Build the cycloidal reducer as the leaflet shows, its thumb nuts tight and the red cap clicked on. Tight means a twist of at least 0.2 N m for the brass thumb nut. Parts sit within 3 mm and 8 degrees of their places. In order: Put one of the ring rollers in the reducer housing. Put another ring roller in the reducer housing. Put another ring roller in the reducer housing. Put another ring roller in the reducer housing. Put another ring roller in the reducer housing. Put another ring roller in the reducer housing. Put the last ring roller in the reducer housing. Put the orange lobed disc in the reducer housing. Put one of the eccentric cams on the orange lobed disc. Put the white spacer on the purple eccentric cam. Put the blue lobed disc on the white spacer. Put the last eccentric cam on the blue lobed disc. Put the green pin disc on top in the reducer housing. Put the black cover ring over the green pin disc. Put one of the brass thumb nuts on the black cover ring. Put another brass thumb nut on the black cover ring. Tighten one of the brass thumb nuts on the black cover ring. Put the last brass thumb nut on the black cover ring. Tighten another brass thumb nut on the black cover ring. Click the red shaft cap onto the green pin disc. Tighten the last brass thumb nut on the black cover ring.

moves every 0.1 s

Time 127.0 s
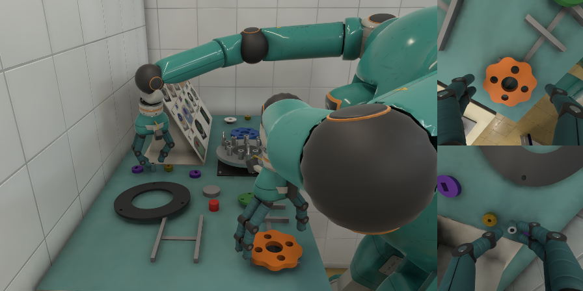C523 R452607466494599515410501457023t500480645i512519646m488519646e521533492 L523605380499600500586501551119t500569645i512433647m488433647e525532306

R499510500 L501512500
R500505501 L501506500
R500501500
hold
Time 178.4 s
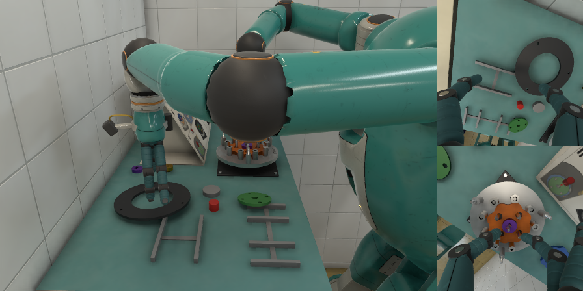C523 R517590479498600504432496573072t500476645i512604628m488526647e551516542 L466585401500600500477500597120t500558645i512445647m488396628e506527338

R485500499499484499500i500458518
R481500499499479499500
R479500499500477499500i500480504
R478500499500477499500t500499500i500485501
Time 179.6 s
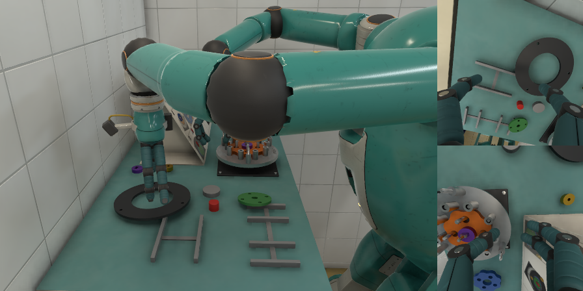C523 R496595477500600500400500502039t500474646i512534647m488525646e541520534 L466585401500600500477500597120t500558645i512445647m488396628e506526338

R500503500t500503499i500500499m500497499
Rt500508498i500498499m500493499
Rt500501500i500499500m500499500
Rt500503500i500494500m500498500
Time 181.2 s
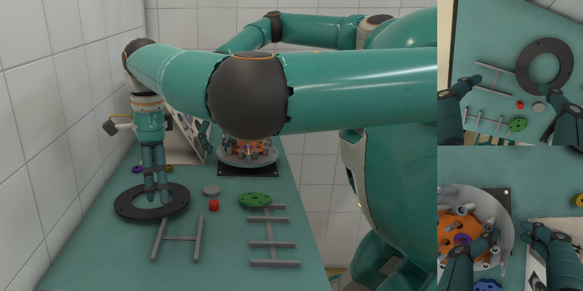C523 R498601477500600500400500502032t500476645i512525646m488525647e541524535 L466585401500600500477500597120t500558645i512445647m488396628e506526338

R502502500t500497501
R503501500
Rt500496502
Rt500495502
R503502500t500494502
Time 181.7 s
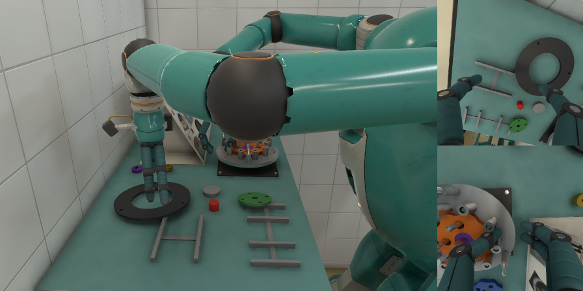C523 R498601477500600500400500502031t500477645i512525646m488525647e542524535 L466585401500600500477500597120t500558645i512445647m488396628e506527338

R503502500t500493502
Rt500492502
R503501500t500491502
Rt500490502
hold
Rt500489502
Rt500489502
Rt500488502
R502501500t500487502
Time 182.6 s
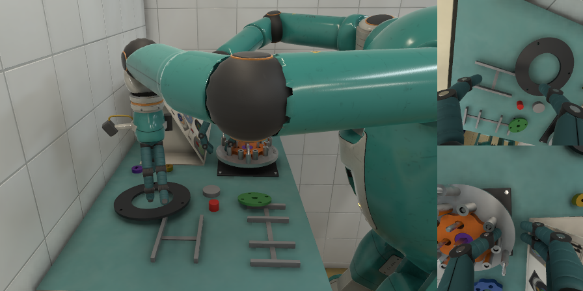C523 R498601477500600500400500502032t500476645i512525646m488525647e542524535 L466585401500600500477500597120t500558645i512445647m488396628e506527338

R500500500
R499498500t500487501
R500494500
R501487500
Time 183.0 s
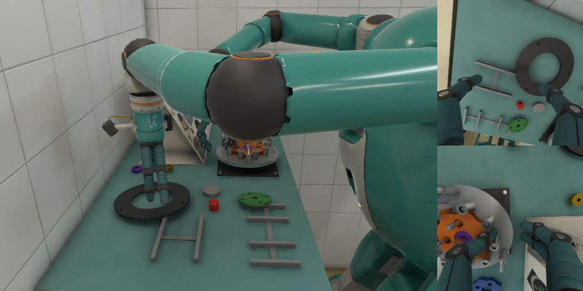C523 R497599477500600500400500502039t500469646i512525646m488525647e541523535 L466585401500600500477500597120t500558645i512445647m488396628e506527338

R501482500t500494501
R500481500t500500501
R500483500t500508500
R501489500t500509499
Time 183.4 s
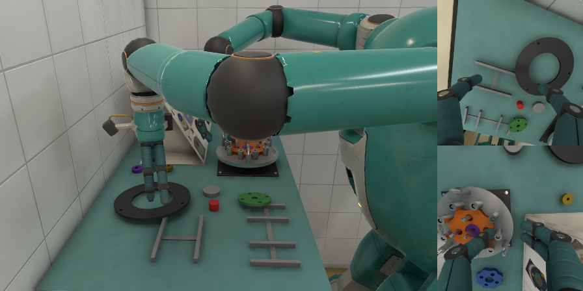C523 R497592477500600500400500502040t500468647i512525646m488525647e542520535 L466585401500600500477500597120t500558645i512445647m488396628e506526338

R500494500
R500497500t500504499
hold
hold
hold
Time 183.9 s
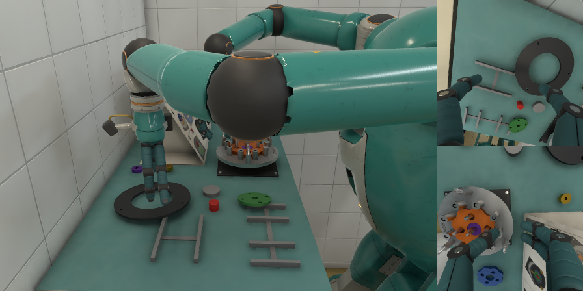C523 R497591477500600500400500502034t500474646i512525646m488525647e543519535 L466585401500600500477500597120t500558645i512445647m488396628e506527338

R500490502t500492500i500509500m500509500
R501482508500499500500t500487500i500513500m500513500
R503486526e518488515
R506496545500498500500
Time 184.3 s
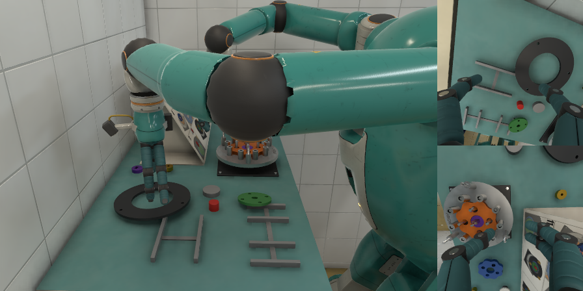C523 R498585482500600501400500501054t500464646i512535646m488535647e546515538 L466585401500600500477500597120t500558645i512445647m488396628e506527338

R507503554500498501500
R508508556500498501500
R507511555500498500500
R506511553500498500500
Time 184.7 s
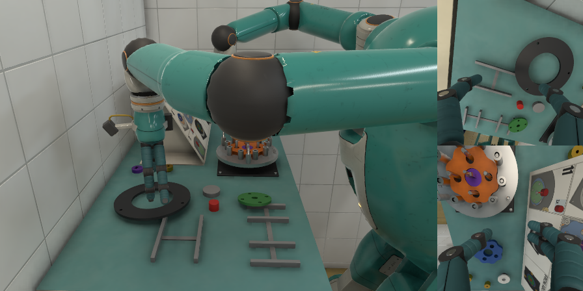C523 R501588506499600500400499498060t500461646i512538646m488538647e562515549 L466585401500600500477500597120t500558645i512445647m488396628e506527338

R506510553500498500500e528497513
R507510554501498500500
R508511555501498501500
R508513555500498501500
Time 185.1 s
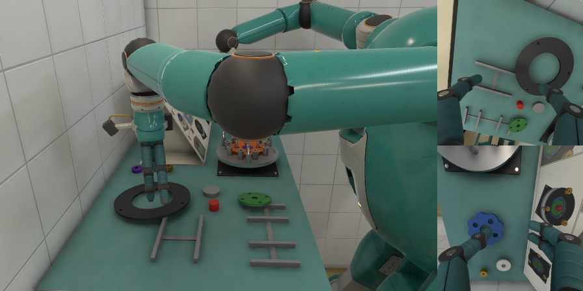C523 R504593530499600500400499494060t500461646i512538646m488538647e573515554 L466585401500600500477500597120t500558645i512445647m488396628e506526338

R507511555500498501500
R507510554500498500500
R507509552501498500500
R506508549501498501500
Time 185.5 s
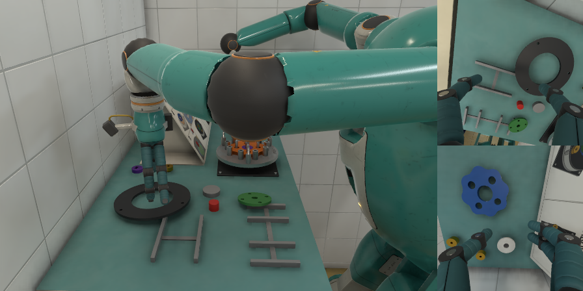C523 R507598554498600500400498491060t500461646i512538646m488538647e580516557 L466585401500600500477500597120t500558645i512445647m488396628e506526338

R505510540500498501500e502502501
R505512529
R502512516
R502511507
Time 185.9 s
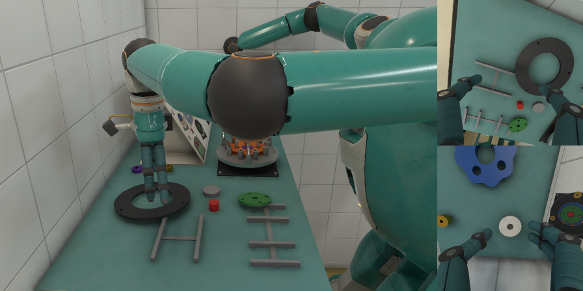C523 R509602567497600500401497490060t500461646i512538646m488538647e580518557 L466585401500600500477500597120t500558645i512445647m488396628e506526338

hold
R500502500
hold
hold
hold
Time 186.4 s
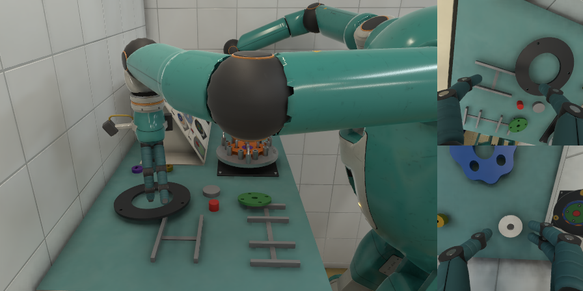C523 R509604568497600500401497490060t500461646i512538646m488538647e580518557 L466585401500600500477500597120t500558645i512445647m488396628e506526338

R500508500
R500516500
R500516501
R499510501
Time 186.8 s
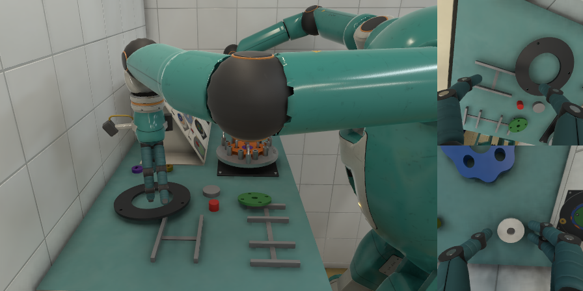C523 R509609568497600500401497490060t500461646i512538646m488538647e579521557 L466585401500600500477500597120t500558645i512445647m488396628e506526338

R500505500
hold
hold
hold
Rt500505500i500495500m500495500
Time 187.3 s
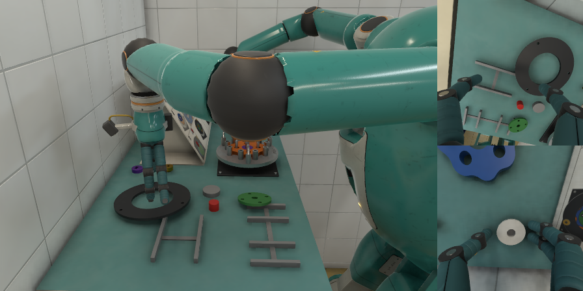C523 R509610568497600500401497490060t500461646i512538646m488538647e578521557 L466585401500600500477500597120t500558645i512445647m488396628e506526338

hold
Rt500505500m500495500
Rt500505500i500495500m500495500
Rt500505500i500495500m500495500
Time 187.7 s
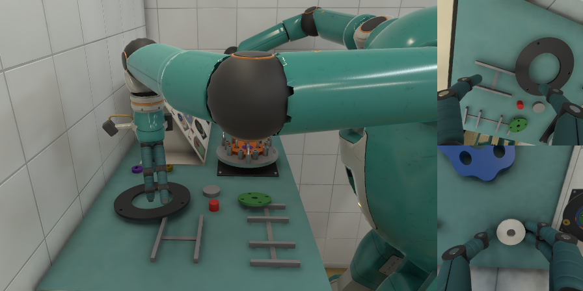C523 R509610568497600500401497490048t500467646i512532646m488532647e578521557 L466585401500600500477500597120t500558645i512445647m488396628e506526338

Rt500505500m500495500
Rt500505500i500496500m500495500
Rt500505500i500496500m500495500
Rt500501500i500496500m500499500
Rt500503499i500499500m500498499
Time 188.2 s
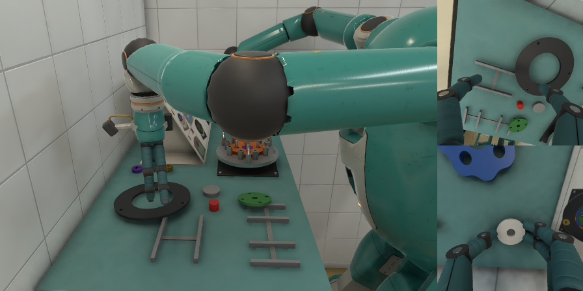C523 R509610568497600500401497490041t500471646i512528647m488528647e578521557 L466585401500600500477500597120t500558645i512445647m488396628e506526338

Rt500507498i500496499m500495498
Rt500512497i500493499m500491498
Rt500512497i500492498
Rm500491498
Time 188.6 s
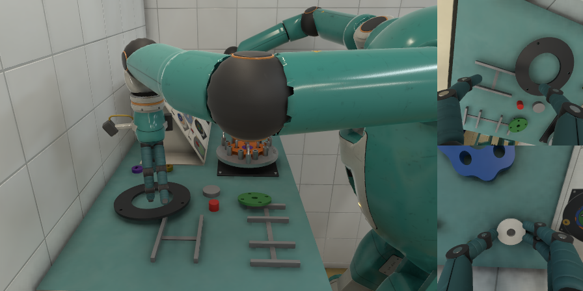C523 R509610568497600500401497490039t500472645i512528647m488527646e578521557 L466585401500600500477500597120t500558645i512445647m488396628e506526338

Rt500511497i500491498
hold
hold
R500489498500499500500
R501479493500498500500
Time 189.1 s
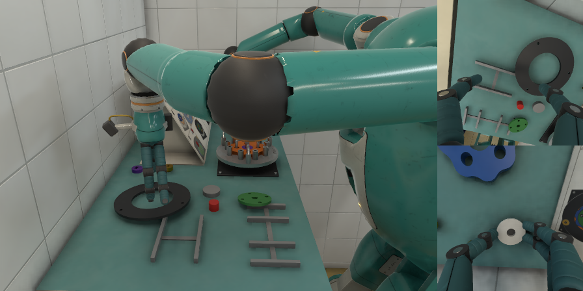C523 R509608568497600500401497489038t500472645i512528646m488527646e579520557 L466585401500600500477500597120t500558645i512445647m488396628e506526338

R503476479500495500500
R504479464500492500500
R505483454500490500500
R507488449500489499500
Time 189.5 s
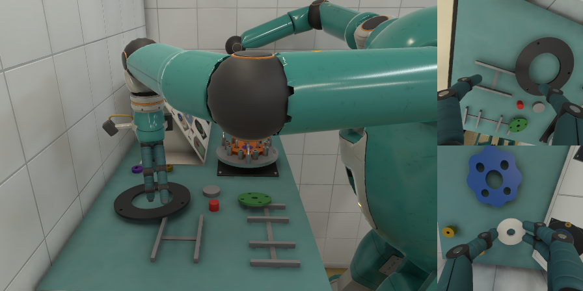C523 R511599554497600500402497478038t500472645i512528646m488527646e583515557 L466585401500600500477500597120t500558645i512445647m488396628e506526338

R507490447500488499500e500492499
R506490446500488500500e496493498
R504490445499488500500
R503490445499488500500
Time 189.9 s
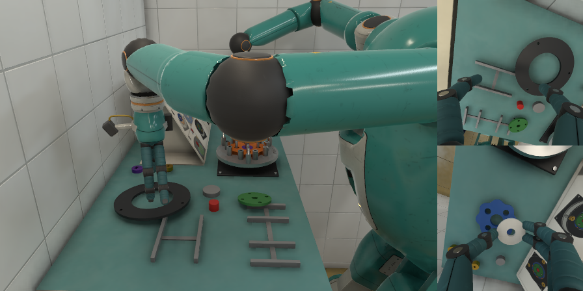C523 R514594530497600500408497461038t500472645i512528646m488527646e581513557 L466585401500600500477500597120t500558645i512445647m488396628e506526338

R505492445500488499500
R506489444500488499500
R506488444499489500500
R505489445499489500500e471498488
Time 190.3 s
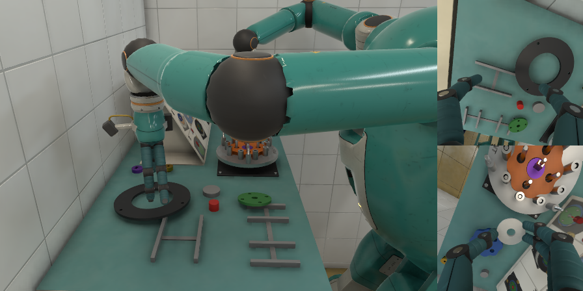C523 R516590505497600499417497445038t500472645i512528646m488527646e572514554 L466585401500600500477500597120t500558645i512445647m488396628e506527338

R504490448500489499500e467500486
R503492451500489499500e467503485
R504499460499491500500e472504485
R503503470499493500500
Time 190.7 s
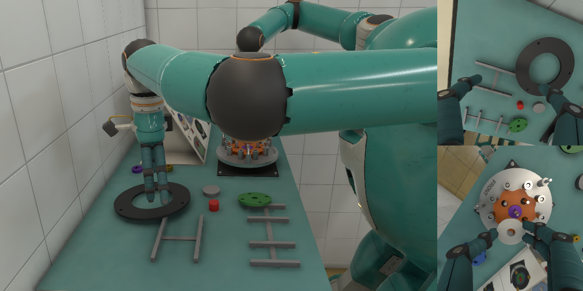C523 R518587484498600499426498432038t500472645i512528646m488527646e558515547 L466585401500600500477500597120t500558645i512445647m488396628e506527338

R502508483
R500509493
R500506498
hold
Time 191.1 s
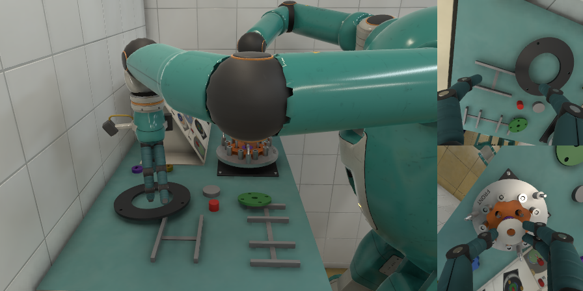C523 R518590479498600498428498430038t500472645i512528646m488527646e554517545 L466585401500600500477500597120t500558645i512445647m488396628e506527338

R500500500500499501500
hold
R500501500500500500500
hold
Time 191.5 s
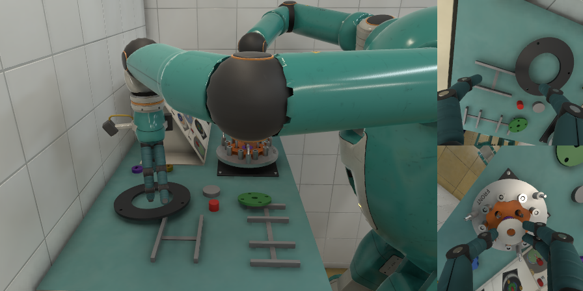C523 R518590479498600498429497430038t500472645i512528646m488527646e554517545 L466585401500600500477500597120t500558645i512445647m488396628e506527338

R500500500
hold
hold
R500502501499500498500
R500504501498500497500
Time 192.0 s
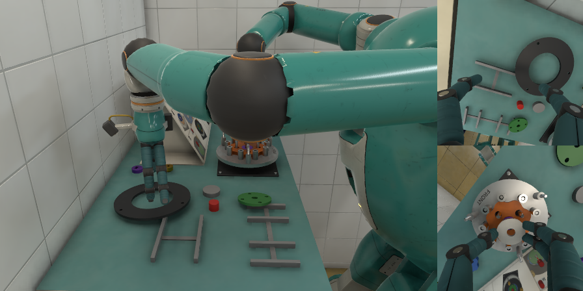C523 R518591479499600497429498430038t500472645i512528646m488527646e554517545 L466585401500600500477500597120t500558645i512445647m488396628e506527338

R500505501
R500505500500500499500
R500506500
R500507500
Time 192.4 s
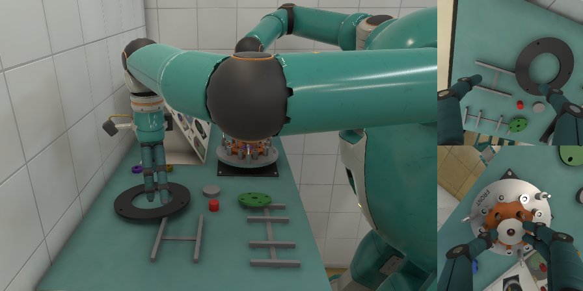C523 R518593480501600497429499430038t500472645i512528646m488527646e554518545 L466585401500600500477500597120t500558645i512445647m488396628e506527338

R500507500
R500506500
R500505500
R500504500
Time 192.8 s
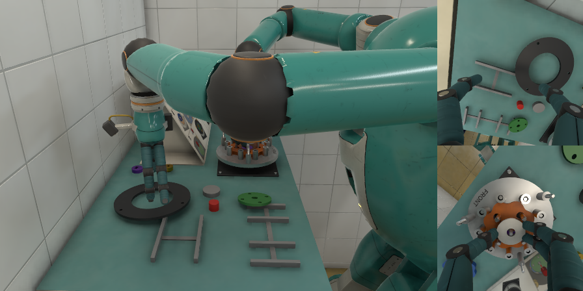C523 R518596479501600497429498430038t500472645i512528646m488527646e553520545 L466585401500600500477500597120t500558645i512445647m488396628e506527338

R501503500
R501503500
R500502500
R499501500
